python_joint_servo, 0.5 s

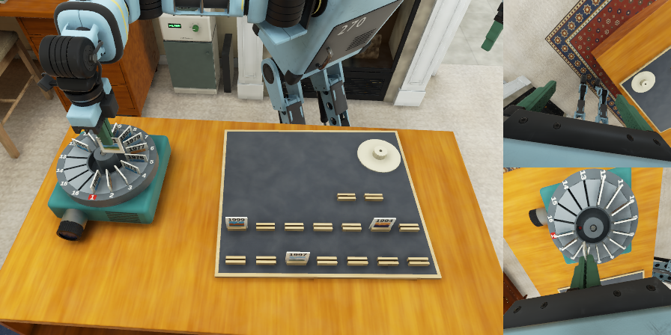R joints 103 123 -74 83 -85 98 -92, 115 -760 210, 0 1 -100, -80 60 0, 2. L joints 124 37 -75 114 108 -106 80, 407 145 284, 0 0 -100, 0 -100 0, 110. Torso joints 439. Base. Camera 736 -804 818, -50 34 -80, 56 83 0
right.servo_j([1.790, 2.154, -1.286, 1.447, -1.480, 1.718, -1.609])
right.gripper.move(0.002)
left.servo_j([2.167, 0.645, -1.305, 1.981, 1.880, -1.852, 1.403])
left.gripper.move(0.110)
torso.move(0.439)
base.move(0.000, 0.000, 0.000)

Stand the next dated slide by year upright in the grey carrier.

right.servo_j([1.767, 2.129, -1.309, 1.092, -1.518, 1.703, -1.932])
right.gripper.move(0.000)
left.servo_j([2.170, 0.644, -1.303, 1.980, 1.881, -1.854, 1.404])
